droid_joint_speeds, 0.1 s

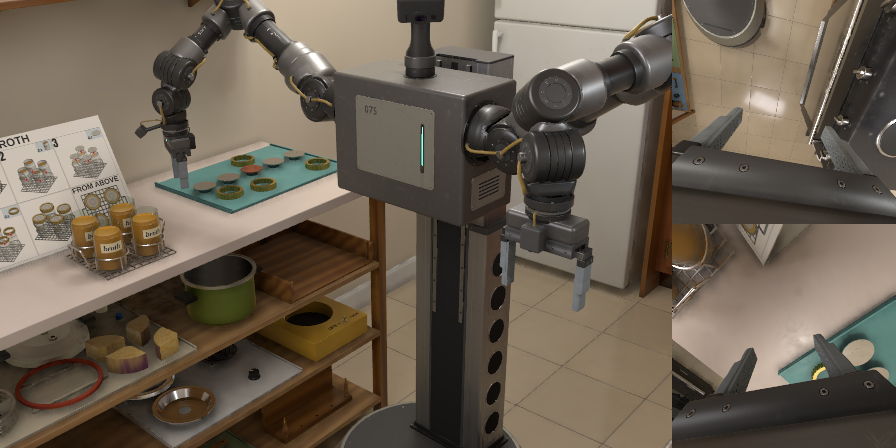R joints 10 123 -42 117 -50 17 -49, 259 -623 106, 0 1 -100, -39 -92 -1, 80. L joints -10 126 11 116 -72 30 128, 374 510 228, 0 0 -100, 0 100 0, 110. Torso joints 689. Base. Camera 1330 1070 801, -64 -67 -39, -71 70 -4

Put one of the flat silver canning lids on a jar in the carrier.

[0.40, 0.09, -1.01, -0.22, 0.43, 0.03, -0.48, 0.28, 0.01, -0.01, -0.01, 0.01, 0.00, -0.01, 0.00, 0.00, 0.004, 0.000, 0.000, 0.00]
